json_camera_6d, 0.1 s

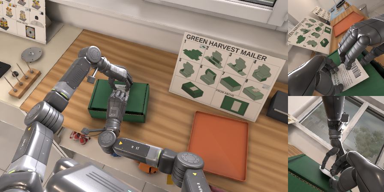R -115 12 1032, 13 -32 94, 6 -94 -33, 24, tips 15 24 125, 21 63 125, 4 63 125, -12 63 121, -27 66 109. L -107 -36 1082, 3 56 83, -100 -3 6, 36, tips 15 -21 124, 21 -73 125, 4 -72 125, -12 -72 122, -27 -75 109. Base. Camera 1728, -3 -56 -83
{"right": {"position": [-0.115, 0.012, 1.032], "rotation": [-0.989, -0.101, 0.105, 0.062, -0.944, -0.325], "gripper": 0.024, "thumb": [0.015, 0.024, 0.125], "index": [0.021, 0.063, 0.125], "middle": [0.004, 0.063, 0.125], "ring": [-0.012, 0.063, 0.121], "little": [-0.027, 0.066, 0.109]}, "left": {"position": [-0.107, -0.036, 1.082], "rotation": [-0.057, 0.828, -0.557, -0.998, -0.030, 0.058], "gripper": 0.036, "thumb": [0.015, -0.021, 0.124], "index": [0.021, -0.073, 0.125], "middle": [0.004, -0.072, 0.125], "ring": [-0.012, -0.072, 0.122], "little": [-0.027, -0.075, 0.109]}, "base": [0.000, 0.000, 0.000]}

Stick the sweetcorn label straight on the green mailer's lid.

{"right": {"position": [-0.117, 0.026, 1.019], "rotation": [-0.989, -0.101, 0.104, 0.062, -0.944, -0.324], "gripper": 0.024, "thumb": [0.016, 0.025, 0.125], "index": [0.021, 0.064, 0.126], "middle": [0.004, 0.063, 0.125], "ring": [-0.012, 0.064, 0.121], "little": [-0.027, 0.066, 0.109]}, "left": {"position": [-0.107, -0.033, 1.086], "rotation": [-0.057, 0.826, -0.560, -0.998, -0.031, 0.056], "gripper": 0.036, "thumb": [0.014, -0.023, 0.124], "index": [0.021, -0.073, 0.125], "middle": [0.003, -0.073, 0.126], "ring": [-0.012, -0.072, 0.122], "little": [-0.027, -0.075, 0.109]}, "base": [0.000, 0.000, 0.000]}
